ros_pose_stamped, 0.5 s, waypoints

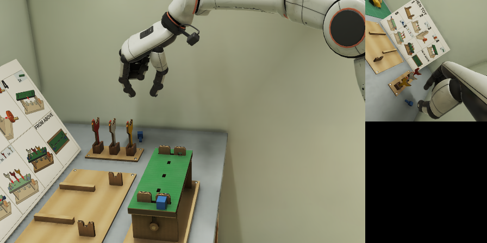R 708 -307 173, 12 -24 -96, 93 37 3, 20, tips 21 38 176, 22 96 178, 9 62 105, -14 57 94, -30 55 84. Base. Camera 301 630 534, 27 -87 -41, -96 -29 -1
pose: {position: {x: 0.7077, y: -0.3069, z: 0.1731}, orientation: {x: 0.556, y: 0.820, z: -0.064, w: 0.118}}
gripper: {position: 0.0198}
thumb: {thumb_x: 0.0210, thumb_y: 0.0378, thumb_z: 0.1765}
index: {index_x: 0.0220, index_y: 0.0961, index_z: 0.1780}
middle: {middle_x: 0.0085, middle_y: 0.0618, middle_z: 0.1050}
ring: {ring_x: -0.0143, ring_y: 0.0572, ring_z: 0.0936}
little: {little_x: -0.0303, little_y: 0.0554, little_z: 0.0843}
base: {forward: 0.0000, left: 0.0000, turn_left: 0.000}

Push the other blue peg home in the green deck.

pose: {position: {x: 0.7399, y: -0.3627, z: 0.1103}, orientation: {x: 0.543, y: 0.830, z: -0.056, w: 0.118}}
gripper: {position: 0.0197}
thumb: {thumb_x: 0.0210, thumb_y: 0.0374, thumb_z: 0.1760}
index: {index_x: 0.0216, index_y: 0.0955, index_z: 0.1778}
middle: {middle_x: 0.0083, middle_y: 0.0621, middle_z: 0.1052}
ring: {ring_x: -0.0144, ring_y: 0.0571, ring_z: 0.0935}
little: {little_x: -0.0304, little_y: 0.0562, little_z: 0.0840}
base: {forward: -0.0001, left: 0.0000, turn_left: 0.000}
